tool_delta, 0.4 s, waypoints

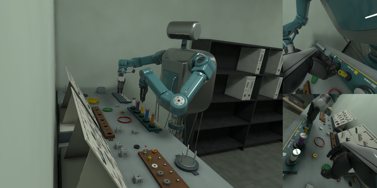R -119 367 1386, 0 100 0, -12 0 -99, 43, tips 15 18 124, 24 76 125, 6 76 125. L 47 373 1239, -1 100 0, 15 0 -99, 2, tips 15 -36 124, 25 -50 125, 7 -57 125. Base. Camera 514, 3 26 96, 100 -10 0

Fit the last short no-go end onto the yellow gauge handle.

R500500500500500500499t500500500i500499500m500500500 L502499502500501500498t503488496i498504499m499508496 B500500500
